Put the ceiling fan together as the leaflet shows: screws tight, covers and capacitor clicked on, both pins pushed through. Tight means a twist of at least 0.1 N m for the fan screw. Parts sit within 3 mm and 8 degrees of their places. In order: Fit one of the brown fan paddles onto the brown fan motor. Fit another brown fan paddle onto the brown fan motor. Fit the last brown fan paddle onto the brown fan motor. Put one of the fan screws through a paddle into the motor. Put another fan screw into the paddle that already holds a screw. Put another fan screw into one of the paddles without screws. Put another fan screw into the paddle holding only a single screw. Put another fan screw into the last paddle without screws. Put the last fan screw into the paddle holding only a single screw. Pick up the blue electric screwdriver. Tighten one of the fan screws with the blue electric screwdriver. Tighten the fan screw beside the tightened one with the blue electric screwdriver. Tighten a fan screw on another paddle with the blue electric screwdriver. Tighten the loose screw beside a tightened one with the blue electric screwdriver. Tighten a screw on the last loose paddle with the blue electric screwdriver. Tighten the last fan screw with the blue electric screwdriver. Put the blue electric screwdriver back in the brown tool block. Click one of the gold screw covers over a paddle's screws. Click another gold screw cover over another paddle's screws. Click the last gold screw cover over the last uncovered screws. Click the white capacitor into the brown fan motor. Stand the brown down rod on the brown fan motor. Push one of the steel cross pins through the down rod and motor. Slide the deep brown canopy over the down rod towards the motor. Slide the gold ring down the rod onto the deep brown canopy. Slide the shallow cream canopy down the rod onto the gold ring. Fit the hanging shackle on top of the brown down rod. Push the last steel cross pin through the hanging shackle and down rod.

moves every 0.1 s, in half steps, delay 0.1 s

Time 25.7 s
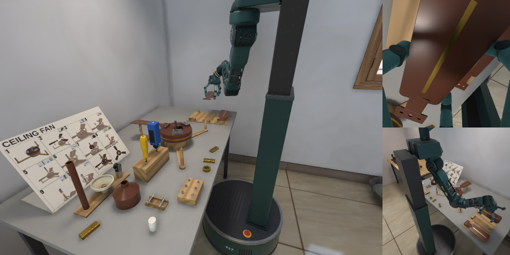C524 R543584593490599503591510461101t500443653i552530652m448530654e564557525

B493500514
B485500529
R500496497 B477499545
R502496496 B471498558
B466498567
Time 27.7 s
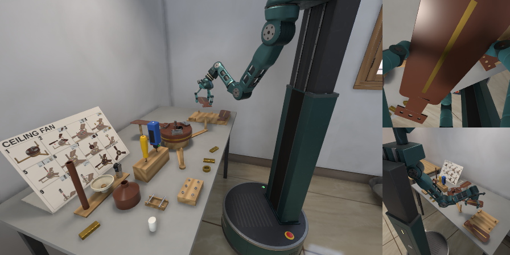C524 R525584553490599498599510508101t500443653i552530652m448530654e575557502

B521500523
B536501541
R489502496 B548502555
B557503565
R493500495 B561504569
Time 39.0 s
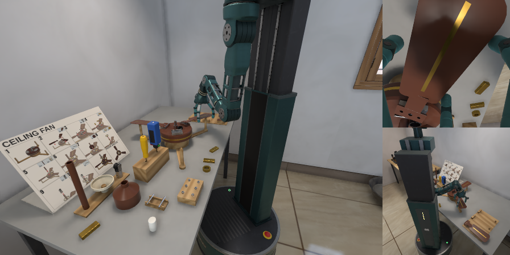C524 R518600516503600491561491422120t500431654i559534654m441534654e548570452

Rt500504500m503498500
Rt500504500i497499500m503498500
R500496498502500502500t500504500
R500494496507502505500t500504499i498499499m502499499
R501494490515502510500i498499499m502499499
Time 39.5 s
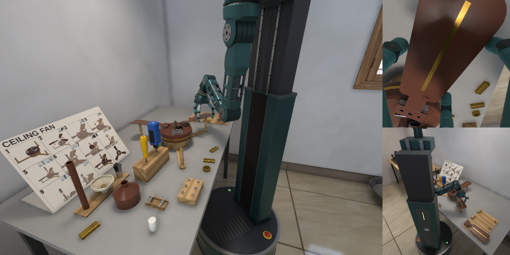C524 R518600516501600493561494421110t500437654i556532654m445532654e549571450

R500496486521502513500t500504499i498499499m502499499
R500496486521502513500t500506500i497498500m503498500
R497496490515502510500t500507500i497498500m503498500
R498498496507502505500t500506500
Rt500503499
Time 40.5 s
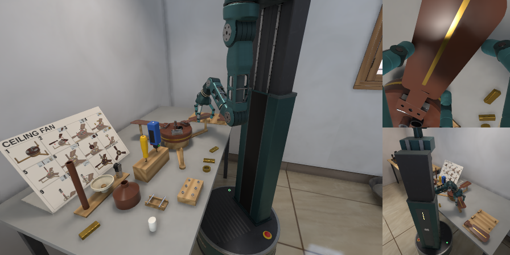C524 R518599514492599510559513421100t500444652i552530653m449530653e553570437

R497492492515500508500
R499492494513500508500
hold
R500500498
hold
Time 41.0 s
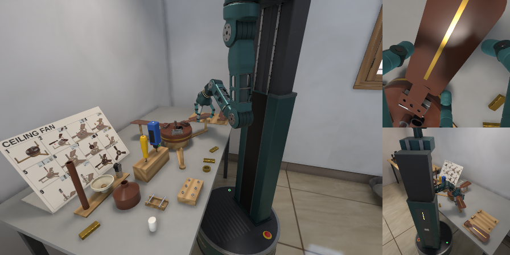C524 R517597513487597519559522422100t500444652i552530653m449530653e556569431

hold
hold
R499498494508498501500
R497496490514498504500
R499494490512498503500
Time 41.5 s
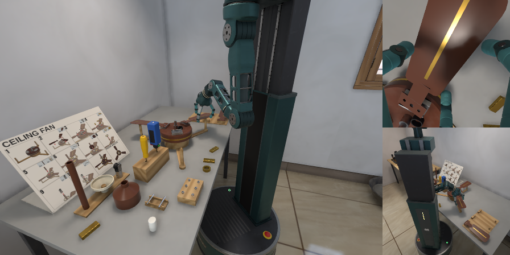C524 R517597512486596523559527424100t500444652i552530653m449530653e557569427

R501494494
R500498500504500500500
R500506502502500500500
R500510500
R500510500
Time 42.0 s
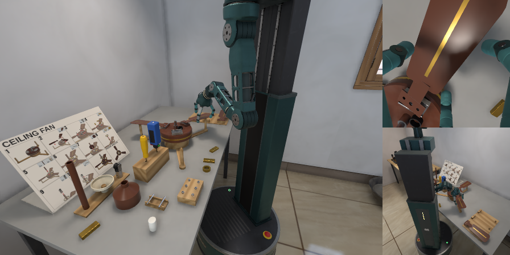C524 R517597511485595526559530425100t500444652i552530653m449530653e558568425

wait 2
R500500500
hold
R500498500
R500490500
R500482500
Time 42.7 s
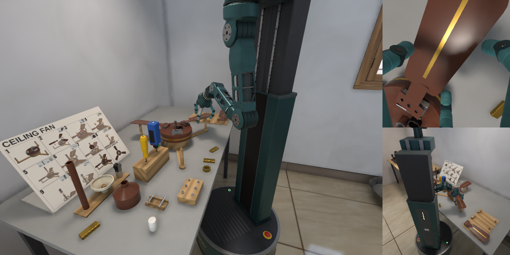C524 R517597511485595526559530425100t500444652i552530653m449530653e558568425

R500486500
R500492500
hold
hold
hold
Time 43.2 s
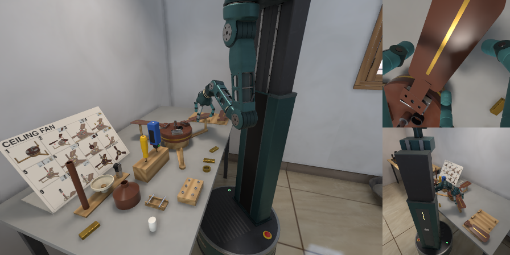C524 R517595511485595526559530425100t500444652i552530653m449530653e558568425

R495498495497498494500
R491494491495498489500
R493490493497498492500
R496492498
R498498500500500498500
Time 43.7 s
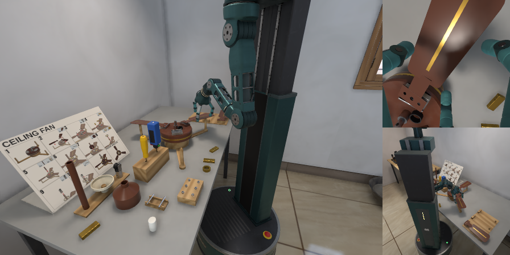C524 R516593510490597524561525425100t500444652i552530653m449530653e558569428

R500504500
R500508500
R498510500
hold
hold
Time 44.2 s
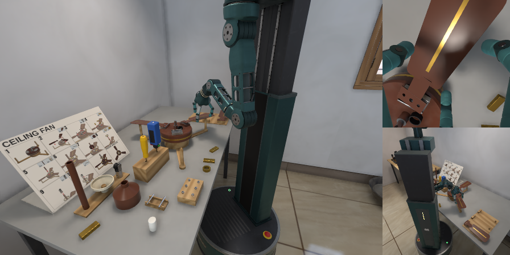C524 R515595510491597524562525425100t500444652i552530653m449530653e559569428

hold
R500492498
R500484498
R500484500
R500492502
hold
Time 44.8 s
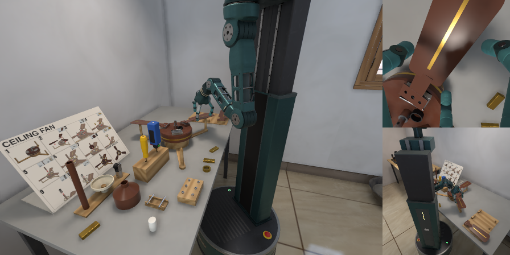C524 R515593510491597524562525425100t500444652i552530653m449530653e558569429

R500498500
hold
hold
R497498496500498496500
R491496491501498494500
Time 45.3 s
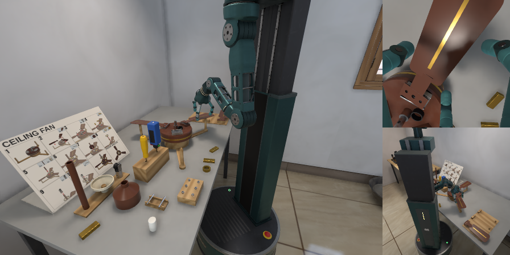C524 R515592510491597524562524425100t500444652i552530653m449530653e559569429

R493494491
R497494496500498498500
R500500500
R500506502
R500510500
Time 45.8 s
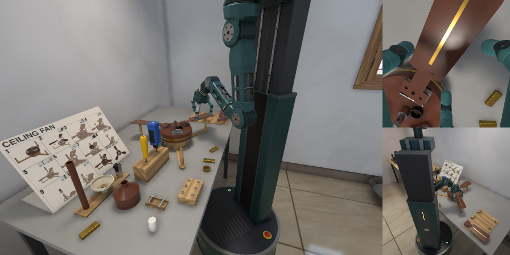C524 R514592508493597524564523426100t500444652i552530653m449530653e559569430

R500510500
hold
hold
hold
R500490500
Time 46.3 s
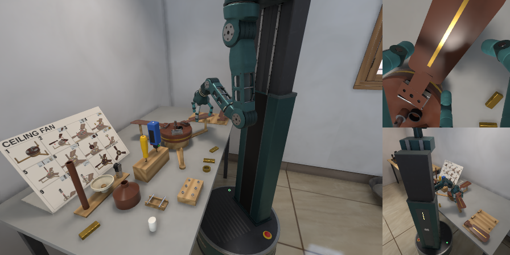C524 R514593509493597524564523426100t500444652i552530653m449530653e559569429

R500480500
R500482500
R502490500
hold
hold
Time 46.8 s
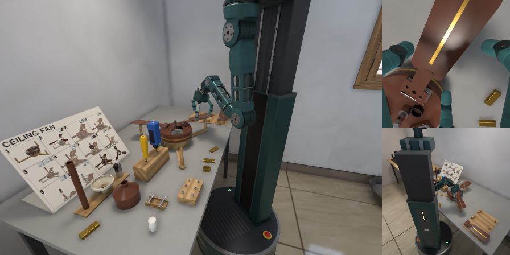C524 R515590508493597524564523426100t500444652i552530653m449530653e559569431

hold
R497498496500500496500
R493496493503498494500
R495494493
R498494496500498498500
R500500498
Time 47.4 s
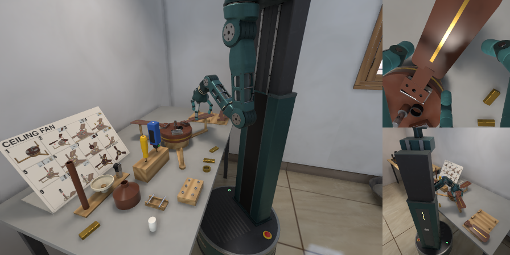C524 R514589507496597525565522427100t500444652i552530653m449530653e559569431

R500506498
R498510498
R498508500
hold
R500502500
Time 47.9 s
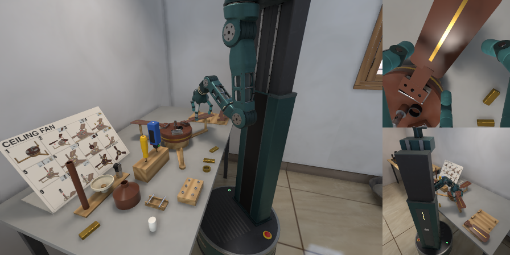C524 R513591507496597525565522427100t500444652i552530653m449530653e560569431

hold
hold
R500490500
R502482500
R500482500
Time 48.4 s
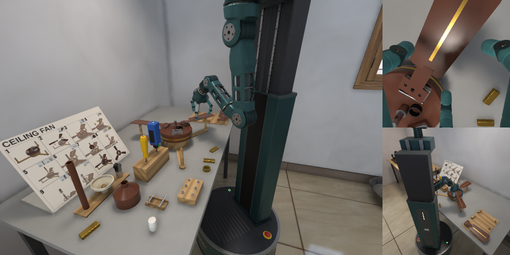C524 R514589507496597525565522427100t500444652i552530653m449530653e559569432

R500492500
hold
hold
R498498496500500496500
R497496492501498494500
R495494493
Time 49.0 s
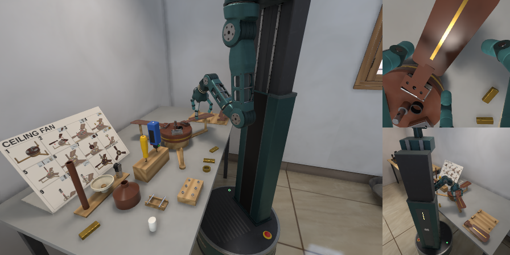C524 R513588507498597525566521428100t500444652i552530653m449530653e559570433

R496494498
R498500500
R500508500
R500510500
R500508500
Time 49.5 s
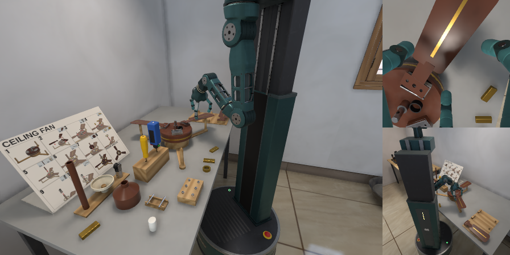C524 R513588506498597525566520428100t500444652i552530653m449530653e559569433

hold
hold
hold
R500492500
R500482500
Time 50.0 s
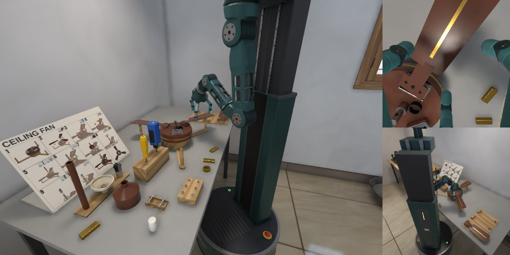C524 R513588506498597525566520428100t500444652i552530653m449530653e559569433

R500482500
R500488500
hold
hold
hold
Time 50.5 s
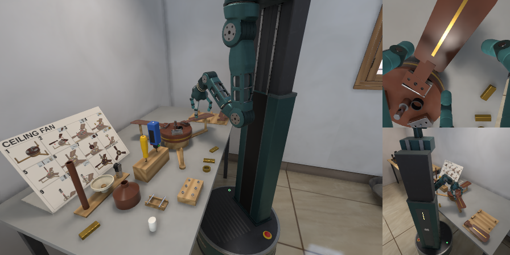C524 R513585506498597526566520428100t500444652i552530653m449530653e558570434

R497500496502498498500
R495498491
R497496494502498498500
R498496498
R498500500
R500506500
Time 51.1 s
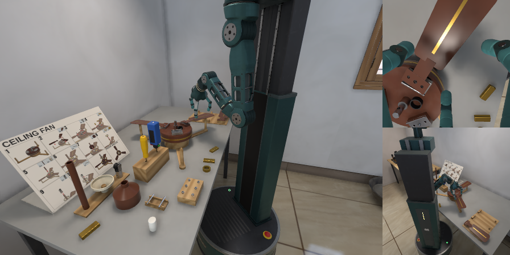C524 R512585505499596527568521429100t500444652i552530653m449530653e559570434

R500508498
R500508498
R500504498
hold
hold
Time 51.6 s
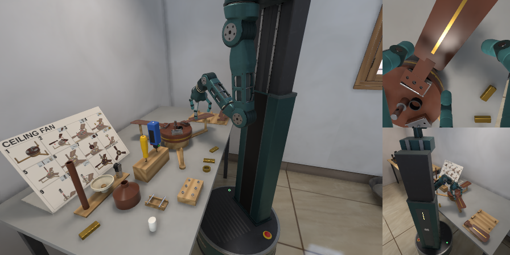C524 R512586505499596527568521429100t500444652i552530653m449530653e560569433

hold
R500492500
R500486500
R500486502
R500494504
hold
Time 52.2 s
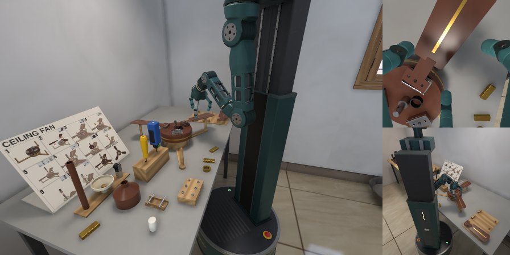C524 R512584505499596527568521429100t500444652i552530653m449530653e559570434

hold
hold
hold
R507498511494502499500t500494500i501501500m498501500
R513500524486504500500t500489500i506504500m493504500
R518508536478508499500t500486500i509505500m491505500
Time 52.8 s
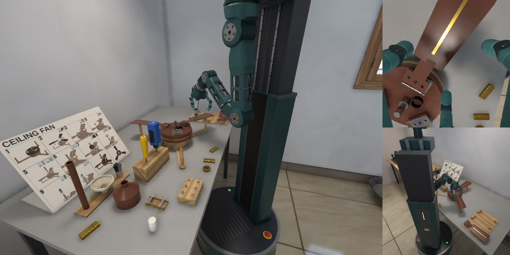C524 R514584507499597523567517427106t500439653i553531653m447531653e556570437

R519516541472510499500t500491500
R520520535468512500500
R519522526470510500500
R512526516480508500500
R505526507490504499500
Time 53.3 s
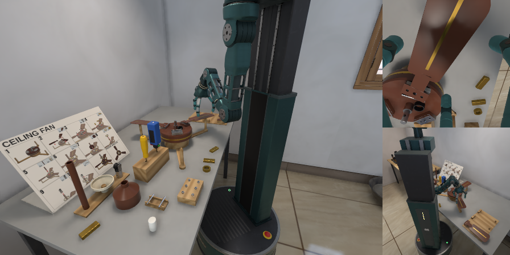C524 R518590514500600498560498420123t500430653i561535653m440535653e548570451

R502516502496502500500
hold
R500500500
hold
R500504500
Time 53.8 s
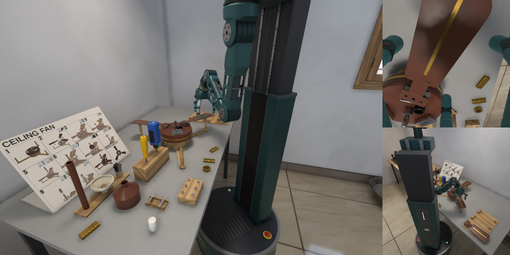C524 R518592514500600496559497420123t500430653i561535653m440535653e548570451

R500522504
R501542508498498500500
R501544508
R500536504
R500520502
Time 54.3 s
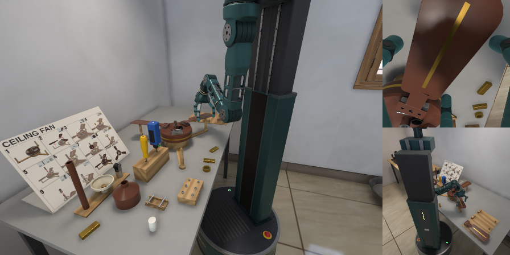C524 R518600516501600495560496420123t500430653i561535653m440535653e549571449

R500508500
hold
hold
Rt500508501i495497500m505497500
Rt500509501
Rt500508501i495497500m505497500
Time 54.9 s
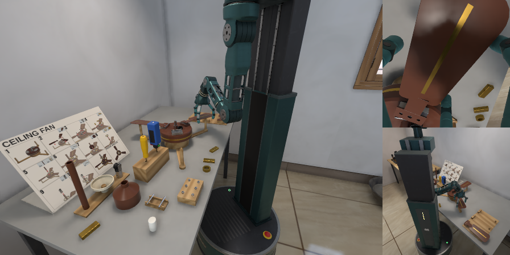C524 R518601516500600495560496420117t500434653i558534653m442533653e549571448

Rt500505500i496497500m504498500
Rt500504500i496498500m504498500
Ri496498500
Rt500503499i496498499m504498499
Ri496498499
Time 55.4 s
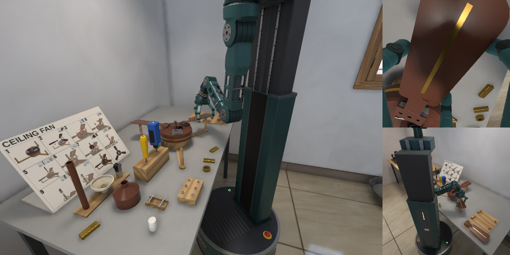C524 R518601516500600495560496420105t500440653i553531653m447531653e549571448

Rt500504499i495497499m504498499
Rt500506499m504498500
Rt500509500i496498501m503498501
Rt500512500i498499502
R500498500
R500494500504500502500
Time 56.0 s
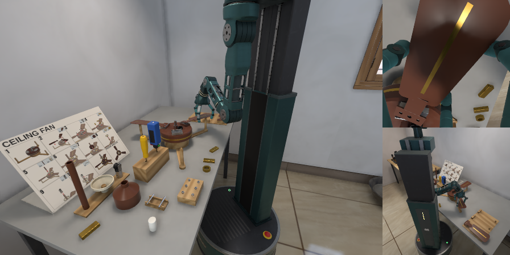C524 R518601516500600495560496420101t500442652i552530653m449530652e549571448

R498492498509500505500t500503500i500500499m499500500
R499492494517500510500t500506500
R499494490522500515500t500508499i501500498
R499496490520500515500t500510500i500500499m501500500
R499496494515500510500t500511500i499499500m502499500
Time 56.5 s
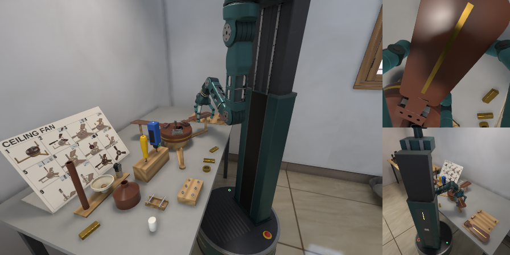C524 R518600515492599508560511421103t500442652i553531652m447530652e553570438

Rt500513500i497498501m503498500
hold
hold
hold
R500502498500498502500
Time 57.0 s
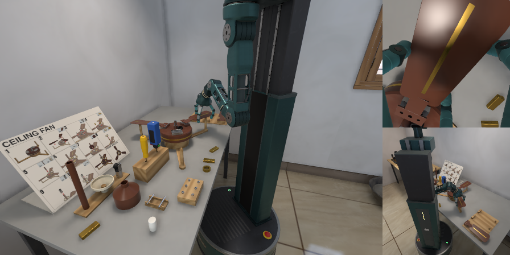C524 R518600515490599512559516421102t500443653i553531652m448530652e554570436

R500506498
R500510500500498502500
R500510502
R500510500
R500508500
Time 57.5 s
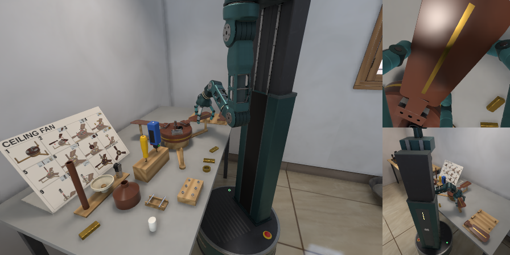C524 R517602515488599512560517422102t500443653i553531652m448530652e554570435

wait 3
R500500500t500501500i499500500m501500500
Rt500499500
Ri501501500m499501500
Rt500499500i502501500m498501500
Rt500499500i503502500m497502500
Rt500498500i503502500m497502500
Rt500491500i507504500m492505500
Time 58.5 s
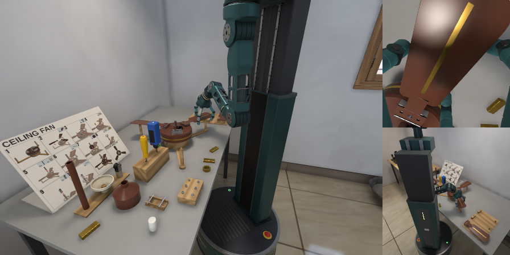C524 R517603515488599512560517422108t500440653i555532652m445532652e554570434

Ri505503500m493504500
Rm497502500
hold
hold
hold
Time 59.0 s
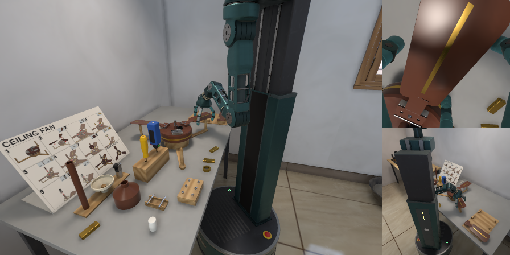C524 R517603515488599512560517422122t500431653i560535652m440535652e554570435

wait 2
R500474500t500499500m499500500
R498446502
R500430518500498498500
R503434539498496496500
R515460572495490491500
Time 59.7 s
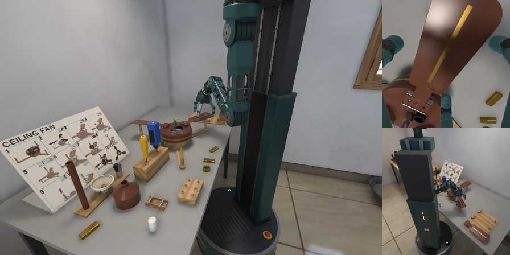C524 R517592517489599512561517423123t500430653i560535652m439535653e551571444

R526492598492484487500
R535510609492482487500
R540512606493480489500
R550506601495480491500
R559500596495480493500
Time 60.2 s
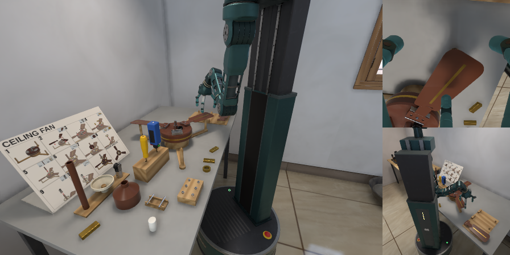C524 R526591542497600505573505432123t500430653i560535652m439535653e548566473

R567496595497482496500
R569492593496482498500
R576488588498482502500
R581484582500480504500
R586478571502482504500
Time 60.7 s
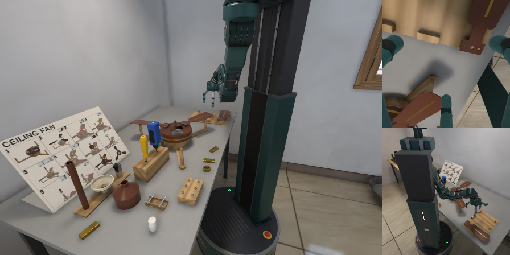C524 R544589566499600500584501445123t500430653i560535652m439535653e556553496

R589470563503482506500
R590466555505484509500
R587468549505484511500
R566488534505488509500
R542506519505494505500
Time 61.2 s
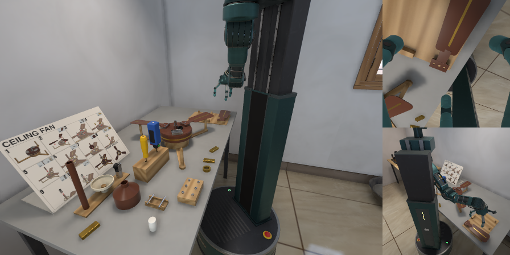C524 R566581581491600502591509459123t500430653i560535652m439535653e570536511

R519512508
hold
R500500500500500500500
hold
hold
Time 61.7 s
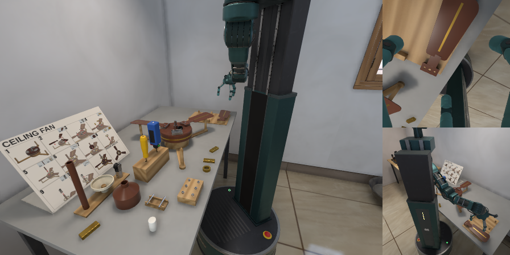C524 R570583583490599504591511461123t500430653i560535652m439535653e572534511

hold
R498510500e500510500
R498526500e500528500
R500542498e500542500
R500550500e500546498
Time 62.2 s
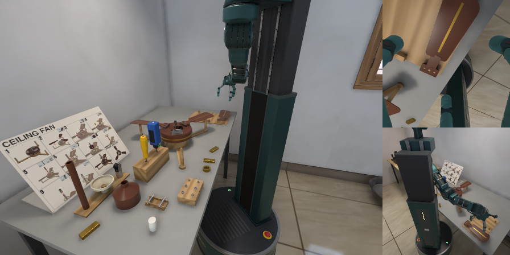C524 R570587583490599504591511461123t500430653i560535652m439535653e572539511

R500554500e500544500
R500550500e500544500
R500538498e500544500
R500522500e500536500
hold
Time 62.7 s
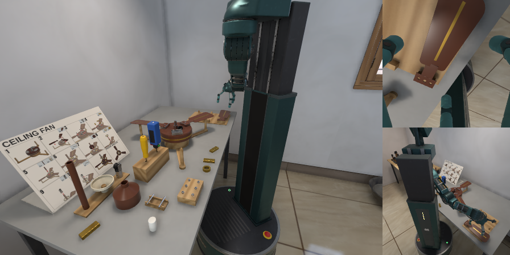C524 R570599583490599504591511461123t500430653i560535652m439535653e572550511

hold
hold
hold
hold
R500524502
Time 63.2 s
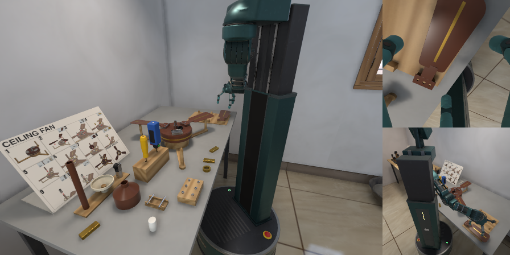C524 R570599583490599504591511461123t500430653i560535652m439535653e572551511

R502548504500500498500
R500562502
R500564502
R498564500
R500558502
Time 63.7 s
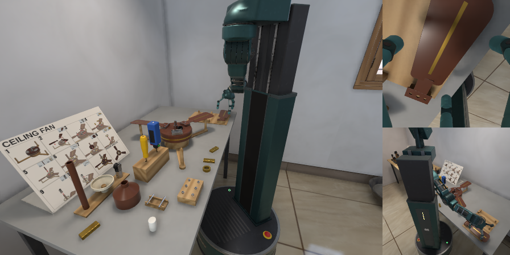C524 R570614584490599504592510461123t500430653i560535652m439535653e572549512

R500550502
R502538500
R502522500
hold
hold
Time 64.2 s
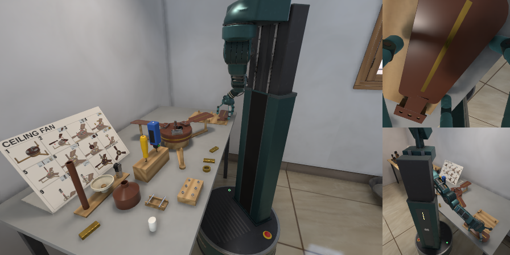C524 R570622584490599504592510461123t500430653i560535652m439535653e573543516

hold
Rt500507501i493496501m506496501
Rt500508501
hold
Rt500505500i496498500m504498500
hold
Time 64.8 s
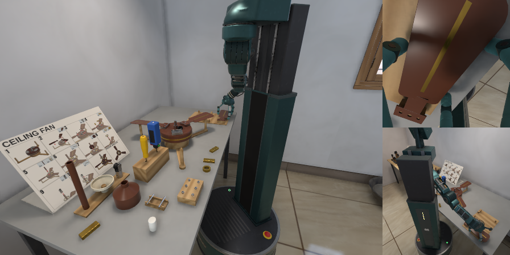C524 R570622584490599504592510461109t500438654i554531653m445532653e573543516

Rt500503499m502499499
Rt500503499i498499499m502499499
Rt500504499m502499499
Rt500506499i497498499m503498499
Rt500508500m504498500
Rt500511500i496498500m505497500
Rt500513500i496498501m505497501
R500496500
